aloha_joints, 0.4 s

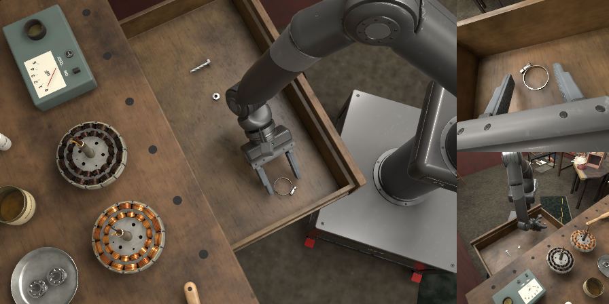R joints 90 51 9 109 36 65 22, 239 -388 26, 55 60 -59, 73 -68 0, 64. Camera 492 -436 1132, -25 -8 -97, -31 95 0
[1.574, 0.883, 0.160, 1.907, 0.624, 1.132, 0.385, 0.58]

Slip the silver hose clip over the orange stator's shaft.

[1.579, 0.904, 0.179, 1.915, 0.624, 1.098, 0.381, 0.22]
